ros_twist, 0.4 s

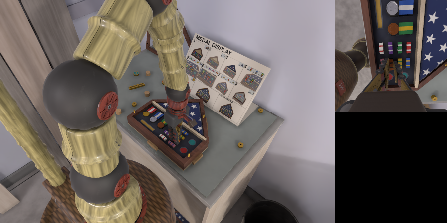R 417 86 81, 1 0 -100, 100 -7 1, 12. Base. Camera -61 -282 909, 51 44 -74, 65 -76 0

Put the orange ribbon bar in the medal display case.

twist: {linear: {x: 0.000, y: 0.000, z: -0.014}, angular: {x: 0.00, y: 0.00, z: 0.00}}
gripper: {position: 0.007}
cmd_vel: {linear: {x: 0.000, y: 0.000}, angular: {z: 0.000}}
